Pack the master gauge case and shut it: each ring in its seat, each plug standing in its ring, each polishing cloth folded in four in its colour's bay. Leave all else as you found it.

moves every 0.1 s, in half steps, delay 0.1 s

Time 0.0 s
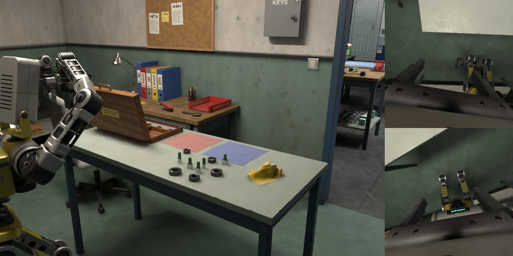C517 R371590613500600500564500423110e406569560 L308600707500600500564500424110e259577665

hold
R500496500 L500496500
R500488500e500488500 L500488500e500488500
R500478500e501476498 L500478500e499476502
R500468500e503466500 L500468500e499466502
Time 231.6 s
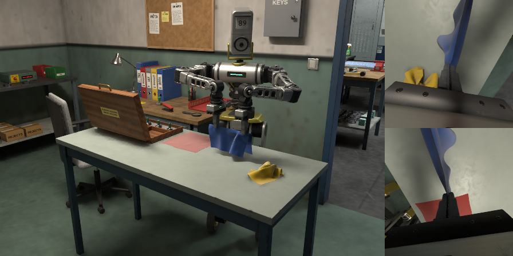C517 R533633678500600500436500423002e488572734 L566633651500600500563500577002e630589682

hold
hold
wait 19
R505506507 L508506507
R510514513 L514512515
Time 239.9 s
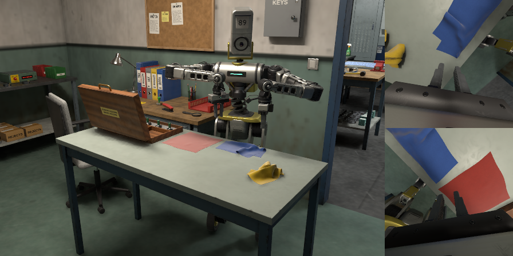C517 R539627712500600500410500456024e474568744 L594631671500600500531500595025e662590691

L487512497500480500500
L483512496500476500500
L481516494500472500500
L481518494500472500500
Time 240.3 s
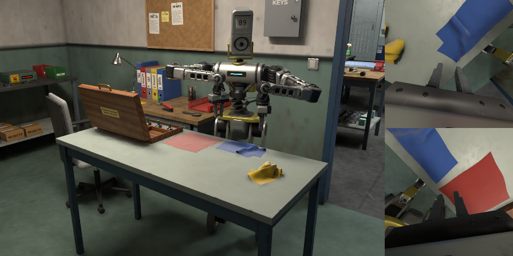C517 R539627712500600500410500456024e474568744 L590634670500600500512500599030e658592690

L481516494500472500500
L481514494498470499505
L480516493498470499500
L480516493500472500500
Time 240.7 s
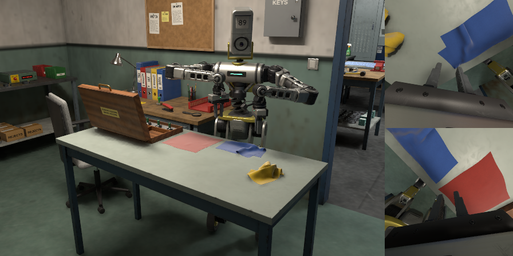C517 R539628712500600500410500456024e474568744 L586638669501600500489500599035e654594689

L480516493500472500500
L481518494500470500500
L482518493500470500500
L484516491500472500500
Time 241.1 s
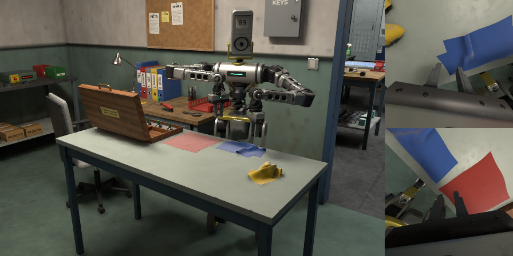C517 R539628712500600500410500456024e474568744 L581642667501600500467500594035e649597688

L482516493499472502500
L482516493499470502500
L481516494500470500500
L481518494500472500500e481504494
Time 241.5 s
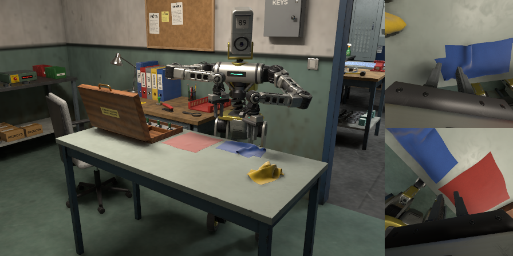C517 R539628712500600500410500456024e474568744 L577645665500600500447500585035e645599687

L481522494500472500500
L483524496500472500500
L483534496500472500500
L483546496500472500500
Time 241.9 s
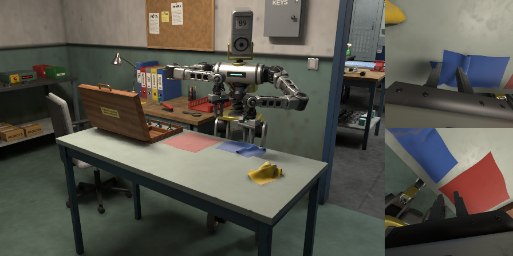C517 R539627712500600500410500456024e474568744 L574650664501600500432500573035e642600687

L488554495499482502500
L493558496499492502500
L500550497
L501538498
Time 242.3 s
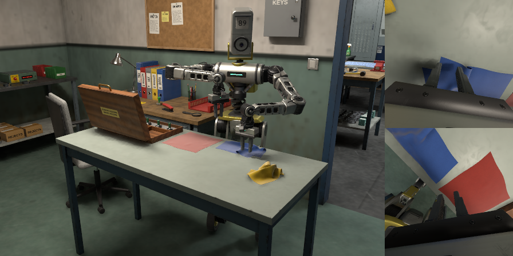C517 R539628712500600500410500456024e474568744 L572663663500600500424500564035e639607689

L502520501
hold
hold
hold
L501502498
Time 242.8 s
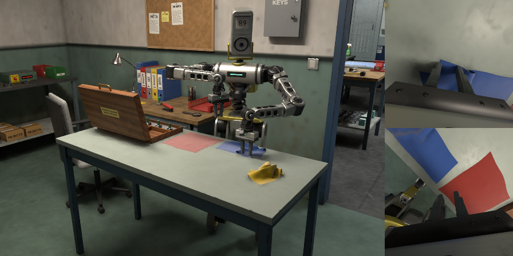C517 R539628712500600500410500456024e474568744 L572666664500600500424500565035e639608689

L500504500
L500506500
L500506500
L500506500
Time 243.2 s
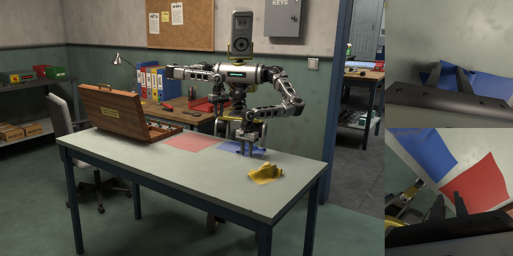C517 R539628712500600500410500456024e474568744 L572667663500600500424500565035e639608690

L500508500
L500508500
L500506500
L500508500500500500492
hold
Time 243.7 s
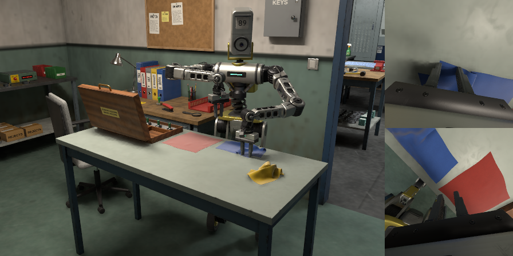C517 R539627712500600500410500456024e474568744 L572667663500600500424500565035e639608690

hold
hold
L500506500500500497493
hold
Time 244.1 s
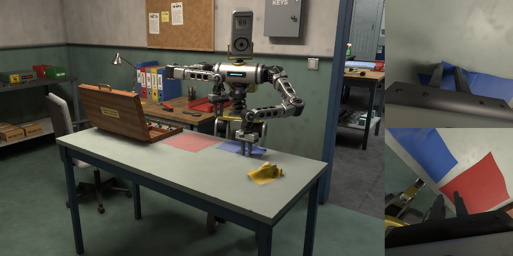C517 R539628712500600500410500456024e474568744 L572667664500600500424500565021e639608690

L503508500500500500500
hold
L503506500500500500493
hold
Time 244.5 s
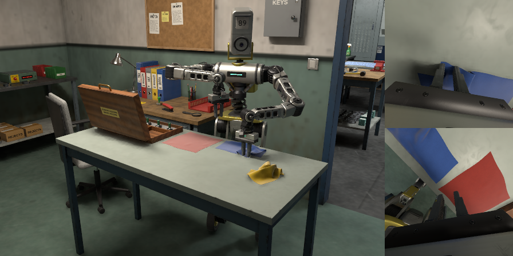C517 R539627712500600500410500456024e474568744 L572667663500600500424500565014e639608690

hold
hold
L503508500498500499495
hold
L502508501501500498497
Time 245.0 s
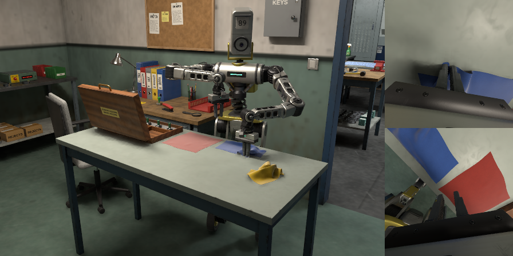C517 R539627712500600500410500456024e474568744 L572667663500600499424501565008e639608690

hold
hold
L502506501
hold
hold
hold
L502508501
hold
hold
hold
L502506501
hold
hold
L502508501
hold
hold
hold
L502506501
hold
hold
L502508501
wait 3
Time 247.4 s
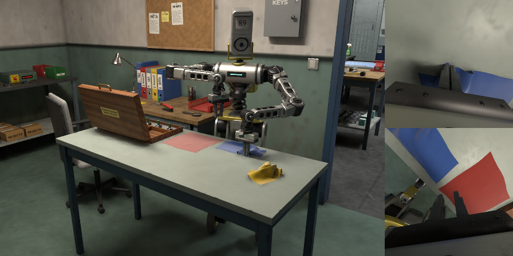C517 R539627712500600500410500456024e474568744 L572667663501600500424501565002e639608690

hold
L502506501
hold
hold
L502508501
hold
hold
hold
hold
L502506501
hold
hold
L502508501
hold
hold
hold
hold
L502506501
hold
hold
L502508501
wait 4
L502506501
hold
hold
L502508501
hold
hold
L502494504
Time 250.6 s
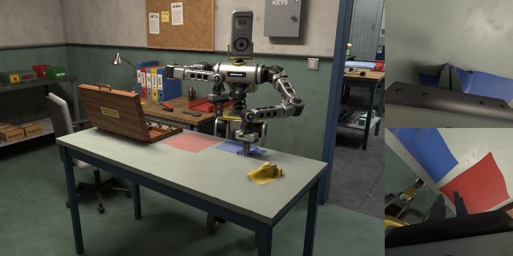C517 R539627712500600500410500456024e474568744 L572667663501600500424501565002e639608690

L503486508
L502476513
R500500500 L503466515
L504462517
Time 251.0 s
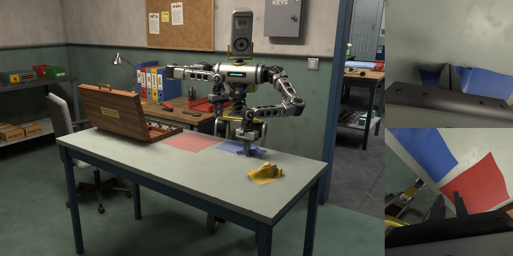C517 R539627712500600500410500456024e474568744 L572663666501600500424501565002e640607689

L506462518502498501500
L508462518
L508462518
L511464520
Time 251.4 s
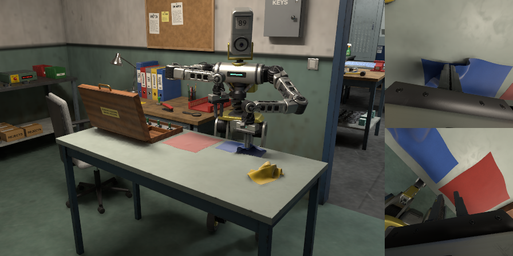C517 R539628712500600500410500456024e474568744 L574655669500600500423500564002e643605689

L513466522500498500500
L514468523
L513470525500498500500
L513470525500498500500
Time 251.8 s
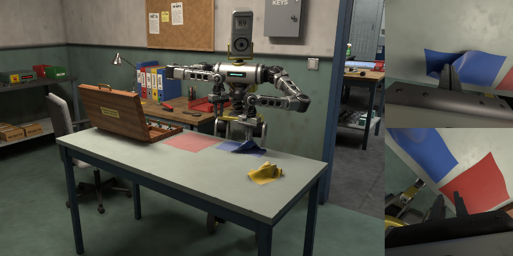C517 R539628712500600500410500456024e474568744 L577647674500600500423500563002e647603689

L513470525
L512472523501498498500
L511476520501498498500
L508482515500498500500e510484498
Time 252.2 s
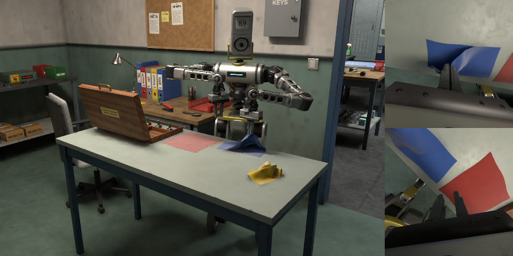C517 R539628712500600500410500456024e474568744 L579641680500600500422500562002e650601689

L505488510e508482497
L500494506e503488497
hold
L500500500
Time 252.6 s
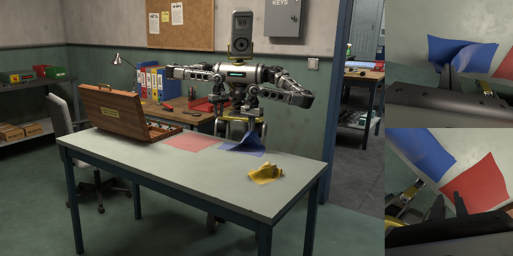C517 R539628712500600500410500456024e474568744 L580639682500600500421500562002e651598689

hold
hold
L508502507
L514504512500498500500
L517506517
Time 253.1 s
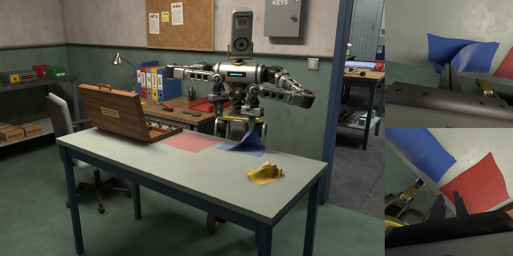C517 R539628712500600500410500456024e474568744 L582639683500600500421500561002e652598689

L520510520500498500500
L524514521501496498500
L526516519501496498500
L526520519502496501500
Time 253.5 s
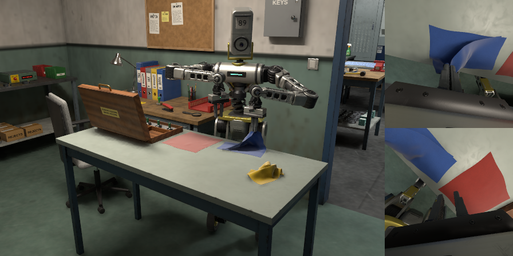C517 R539628712500600500410500456024e474568744 L586641687500600500420500560002e656599691

L524522521502496501500
L524526518500494500500
L522528511500494500500
L517526496500494500500
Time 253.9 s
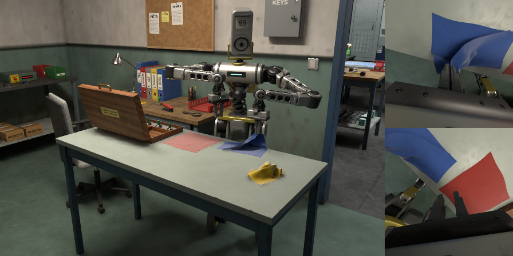C517 R539628712500600500410500456024e474568744 L592647691500600500417500556002e664600696

L510522482500494500500
L504516471
L497510463500498500500
L493506462500498500500
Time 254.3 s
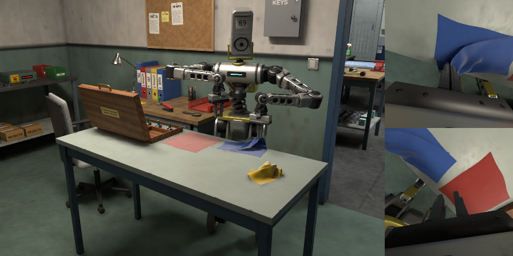C517 R539628712500600500410500456024e474568744 L593651685500600501416500553002e664601696

L493506462500498500500
L493510465500498500500
L493514465498496499500
L492518467
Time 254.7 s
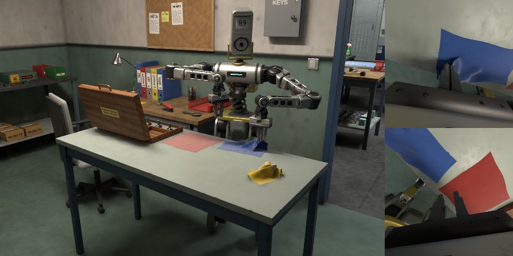C517 R539628712500600500410500456024e474568744 L591653677500600501414500552002e661602695

L491520468
L491522471
L492522472499498502500
L492522472
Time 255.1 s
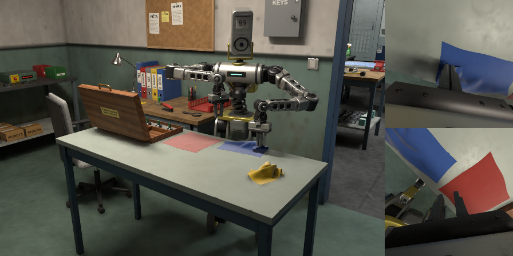C517 R539628712500600500410500456024e474568744 L590658671500600500414500551002e658603694

L489524472
L490524478500500500500
L492522485
L494516489
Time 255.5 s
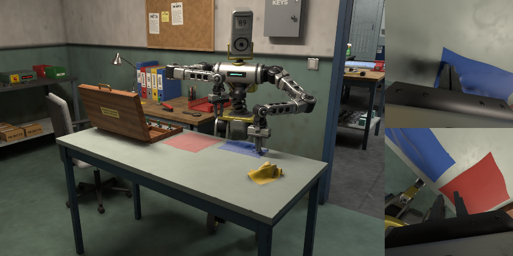C517 R539628712500600500410500456024e474568744 L587663666500600501414500551002e654605693

L494512492
L495506496
hold
hold
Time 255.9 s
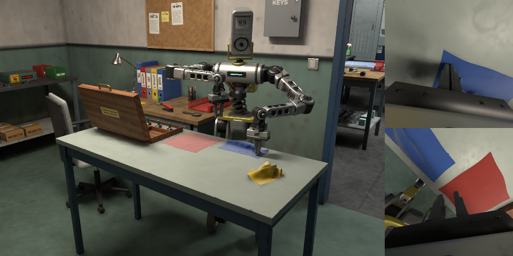C517 R539628712500600500410500456024e474568744 L587665665500600500414500551002e653606693

R506516487
R514536475
R519550466
R524556460
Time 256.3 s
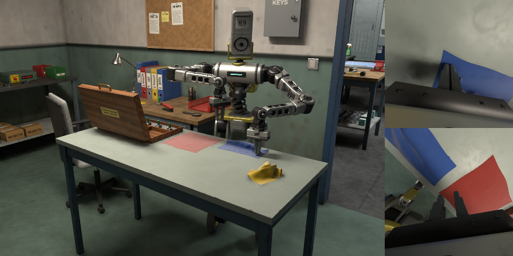C517 R541634707500600500410500456024e478572740 L587665665500600500414500551002e653606693

R527562457
R528566453
R529568454498498499500
R530568460
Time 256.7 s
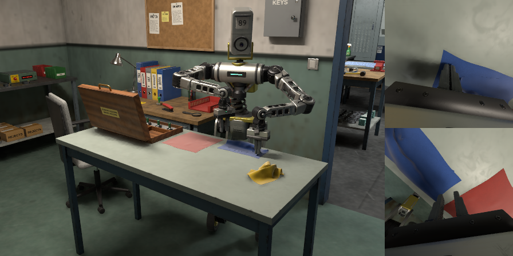C517 R547649697500600500411500455024e487581734 L587665665500600500414500551002e653606693

R521568473e534534485
R512564484e523530491 Le500496497
R504550490 L500500500
R500536497
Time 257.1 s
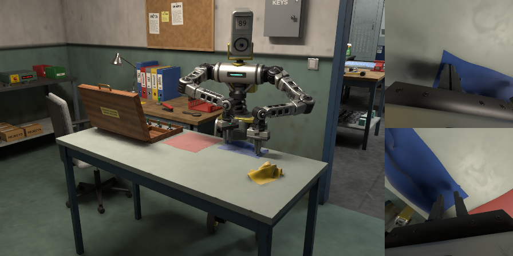C517 R550662693500600500411500455024e493588732 L587665665500600500414500551002e653605692

R500520500
hold
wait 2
R500500500
R500504500
